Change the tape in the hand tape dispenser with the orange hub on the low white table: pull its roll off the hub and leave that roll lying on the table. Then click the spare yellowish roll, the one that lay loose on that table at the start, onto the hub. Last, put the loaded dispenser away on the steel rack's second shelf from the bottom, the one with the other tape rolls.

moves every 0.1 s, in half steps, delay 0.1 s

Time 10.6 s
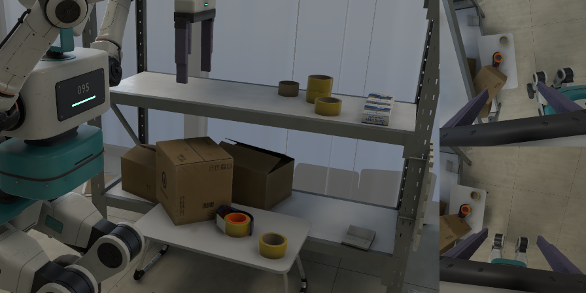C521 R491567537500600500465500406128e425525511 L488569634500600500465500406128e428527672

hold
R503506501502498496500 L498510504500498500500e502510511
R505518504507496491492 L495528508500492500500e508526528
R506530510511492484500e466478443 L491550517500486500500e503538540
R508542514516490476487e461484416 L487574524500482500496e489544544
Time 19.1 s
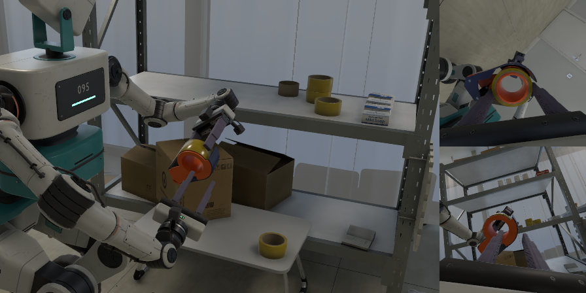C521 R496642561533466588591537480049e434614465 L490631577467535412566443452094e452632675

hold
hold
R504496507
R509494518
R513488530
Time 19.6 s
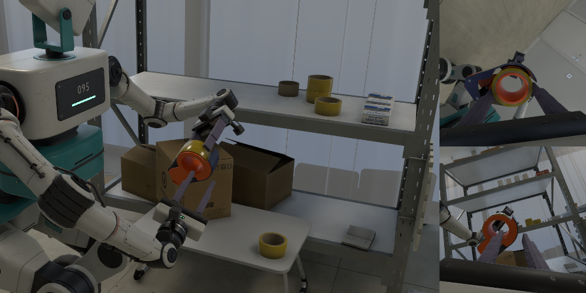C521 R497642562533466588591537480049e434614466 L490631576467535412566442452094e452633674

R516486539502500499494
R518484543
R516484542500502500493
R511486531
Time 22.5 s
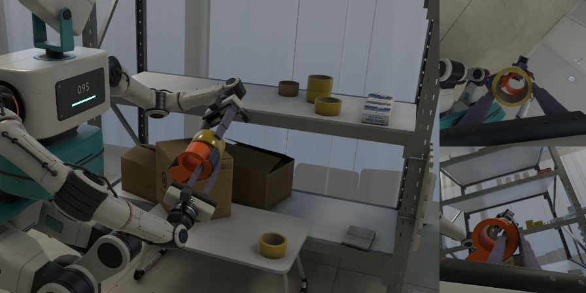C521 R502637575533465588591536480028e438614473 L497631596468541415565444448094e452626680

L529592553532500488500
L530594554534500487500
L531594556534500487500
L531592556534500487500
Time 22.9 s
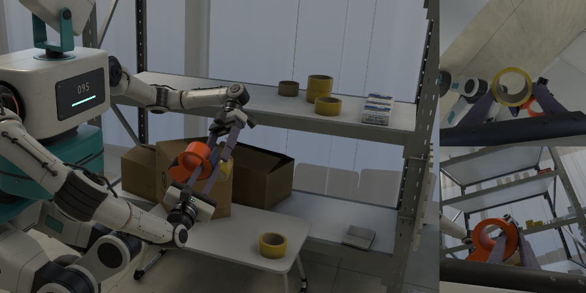C521 R502637575533465588591536480028e438614473 L503650606472561426561452437094e453622682

L531590556534498487500
L533590555533498485500
L531590556533500485500
L531590556534500487500
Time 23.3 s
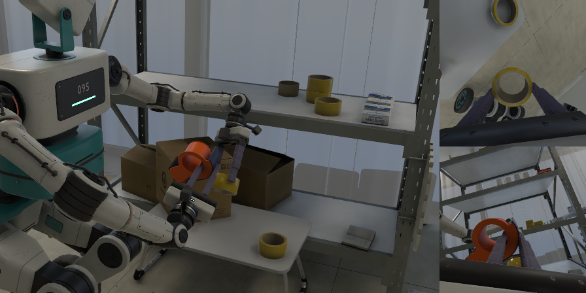C521 R502637575533465588591536480028e438614473 L511673620480582447556465425094e454621682

L531588556534500487500
L531588556534500487500
L532588558534500487500
L534586557533500485500
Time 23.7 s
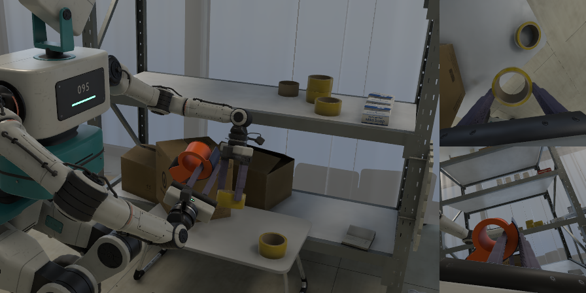C521 R502637575533465588591536480028e438614473 L518693633488595470553481418094e455623680

L533586555533500485500
L530586554531498486500
L525582541526498489500
L517578529518500491500
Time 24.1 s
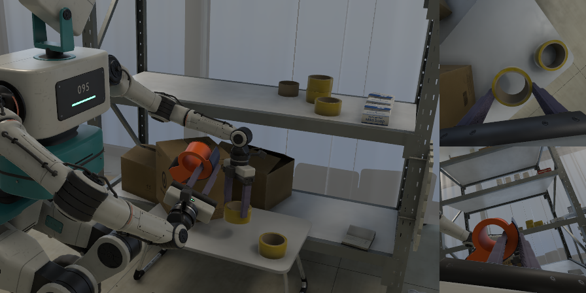C521 R502637575533465588591536480028e438614473 L524712645497600494552496415094e457628675

L509570515509500495500
L503558505
L502536499
L502518499502500499518
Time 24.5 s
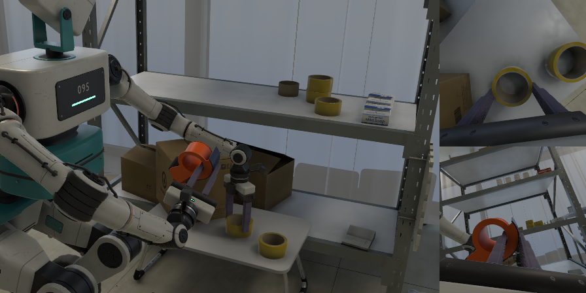C521 R502637575533465588591536480028e438614473 L526727648499600500552500415094e458634669

L500508500
hold
hold
hold
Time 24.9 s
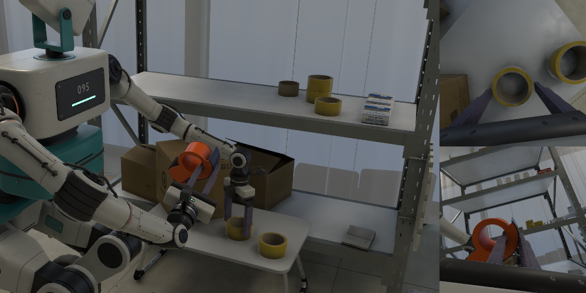C521 R502637575533465588591536480028e438614473 L526728648500600501552500415112e459635667

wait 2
L500486500
L502468499
L506452494
L514446485499500498500
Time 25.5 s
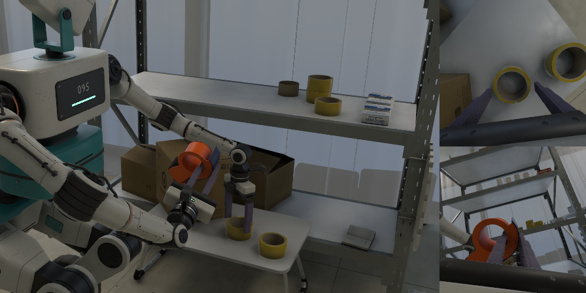C521 R502637575533465588591536480028e438614473 L526724648500600501552500415112e458633669

L536456462502500496500
L555476444506500494500
L565492433505500492500
L568498431504500491500
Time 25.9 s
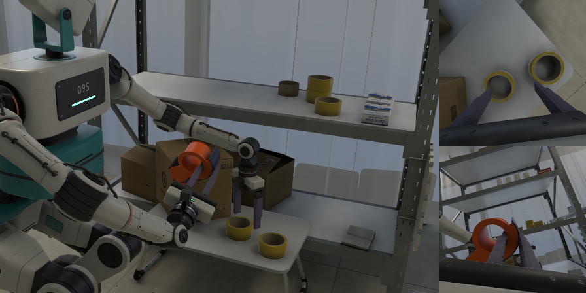C521 R502637575533465588591536480028e438614473 L536716639504600503552501415112e463633665

L569504428505500490500
L567508432505500490500
L551508446505500492500
L537506464503500493500
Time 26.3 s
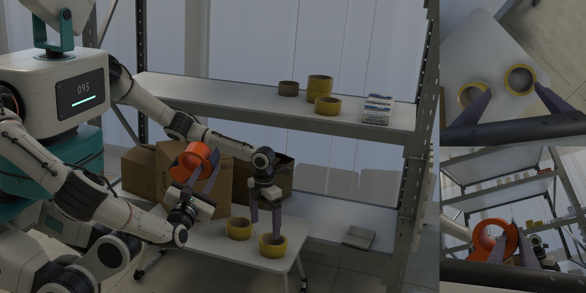C521 R502637575533465588591536480028e438614473 L550717624510599506552500415112e474634647

L518504483
L506502494
L500500500
hold
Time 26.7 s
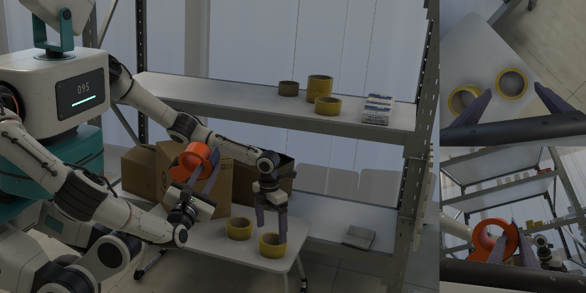C521 R502637575533465588591536480028e438614473 L554717620512599507552500415112e477633640

hold
L501508502
L499516503
L499526503
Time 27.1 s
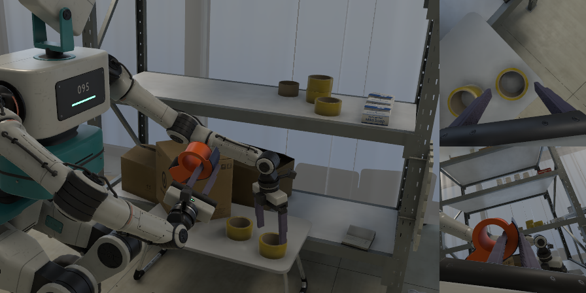C521 R502637575533465588591536480028e438614473 L554719621512599507552500415112e477633640

L499534503
L501536502
L500534500
L500526500
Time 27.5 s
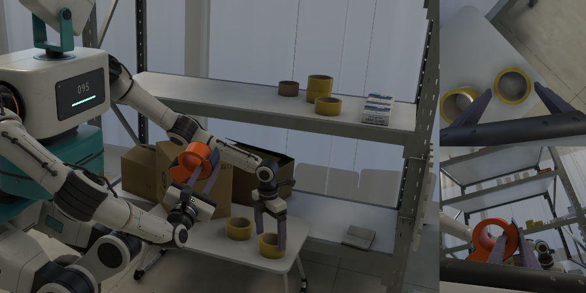C521 R502637575533465588591536480028e438614473 L554726621512599507552500415112e478634637

L502516499500500500460
L502508499500500500460
L500504500500500500460
hold
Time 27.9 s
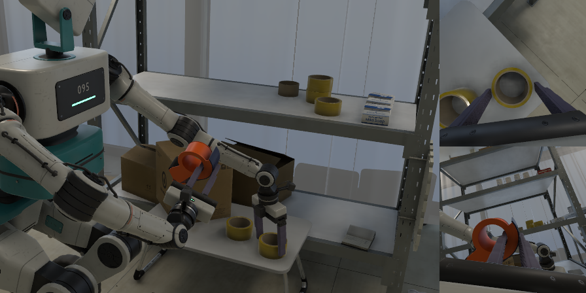C521 R502637575533465588591536480028e438614473 L554729621512599507552500415112e479634633

hold
L500500500500500500460
L500500500500500500490
L500500500500500500490
L500500500500500500490
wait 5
L501478497
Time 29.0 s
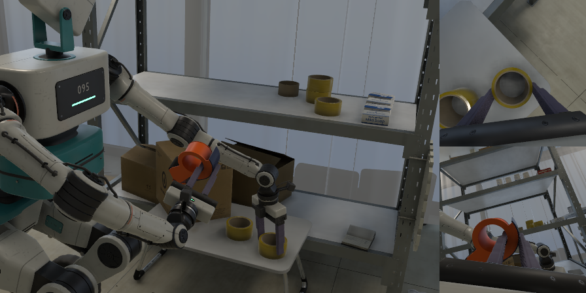C521 R502637575533465588591536480028e438614473 L554729621512599507552500415094e479634633

L500454496
L496428493496500500500
L487410489490500503500e493488562
L470404485482500509500
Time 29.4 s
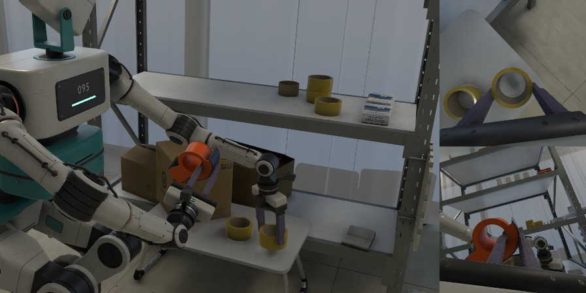C521 R502637575533465588591536480028e438614473 L554720620512599506552499415094e477634640

L455406480472500512500
L445410479469500514500
L443410478467500515500
L440408478465500516500
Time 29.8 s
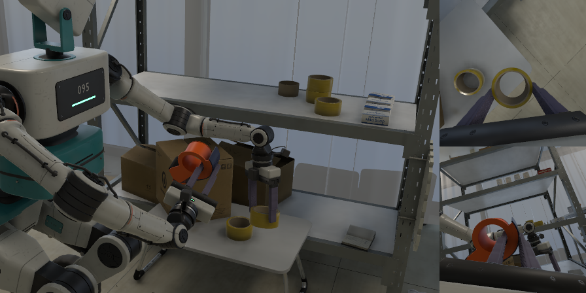C521 R502637575533465588591536480028e438614473 L543697615504599485553485416094e472632654

L442408477464500514500
L443408478464500514500
L441406479465500516500
L443404478465500516500
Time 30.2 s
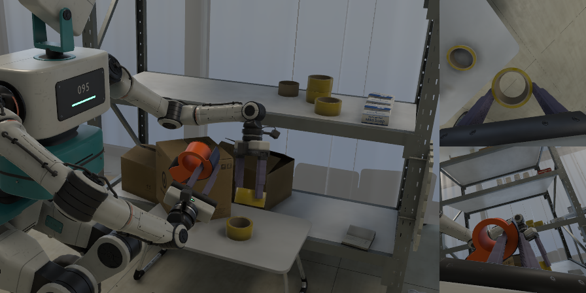C521 R502637575533465588591536480028e438614473 L530676610495592460555469423094e466630665

L443404478464500514500
L443404478464500514500
L443404478465500516500e477484535
L444402480465500516500e475476540
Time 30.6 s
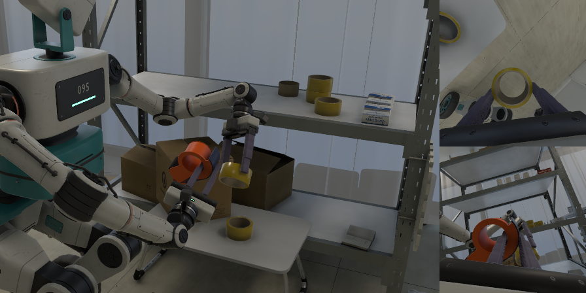C521 R502637575533465588591536480028e438614473 L517655605487577438559456432094e461629671

L444400480464500514500e473490528
L444402480464500514500
L444406480464500514500
L449424473469502511500
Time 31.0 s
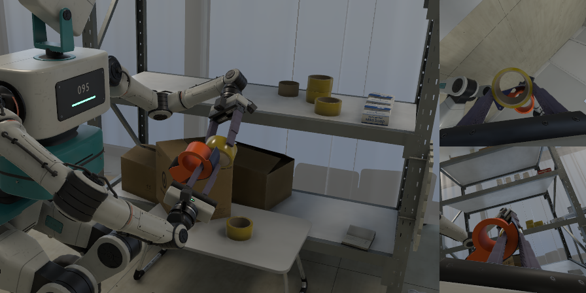C521 R502637575533465588591536480028e438614473 L506637602481560423564448443094e455627678

L458446465477502509500
L472474465487500505500
L485496472
L494504483
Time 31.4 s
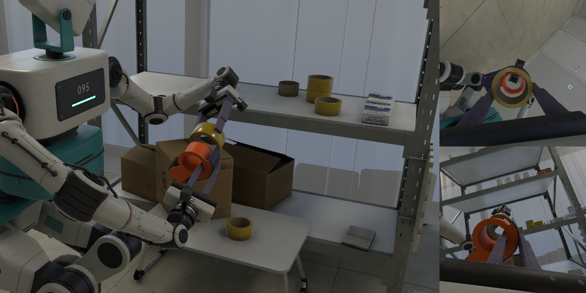C521 R502637575533465588591536480028e438614473 L496625594477546414567443452094e451630677

L499502494498500501500
hold
hold
L492504495490490499500
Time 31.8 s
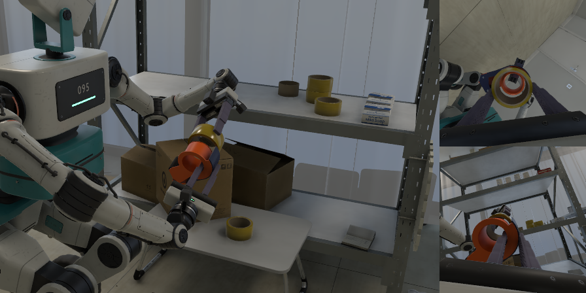C521 R502637575533465588591536480028e438614473 L496625593477545414567443453094e451631676

L488508491483480499500
L487508489481480500500
L488508488486484499500
L494508490493492500500
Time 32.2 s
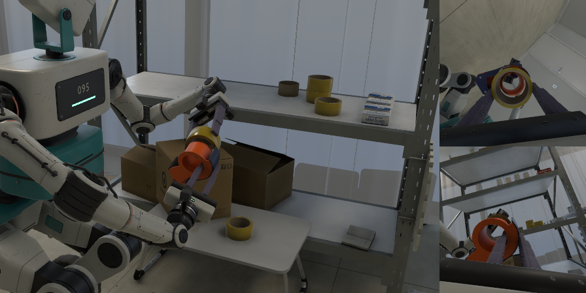C521 R502637575533465588591536480028e438614473 L494627591489534407572438469094e440639675

L498504492
L502498492
L505494492
L504496491504504500500
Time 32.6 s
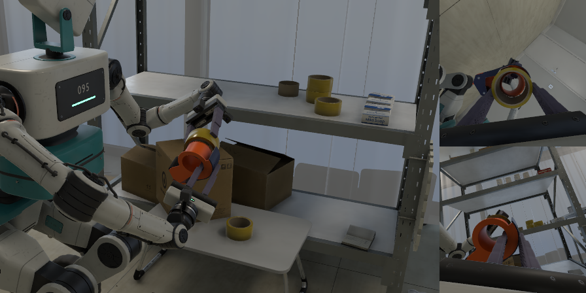C521 R502637575533465588591536480028e438614473 L493628589491533406572437471094e437641674

L501500490509510499500
L500500488512514500500
L499500491513516502500
L498502492510512501500
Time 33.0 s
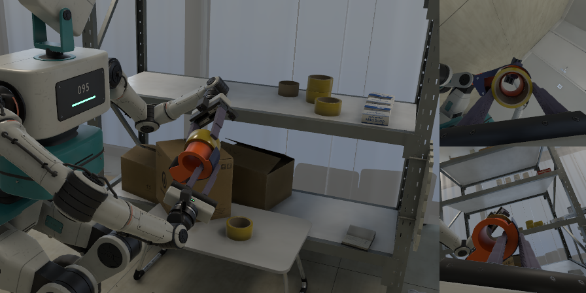C521 R502637575533465588591537480028e438615473 L494628586483540410570440460094e444637675

L498502492507508500500
L497502495504504500500
L499500498502502499500
hold
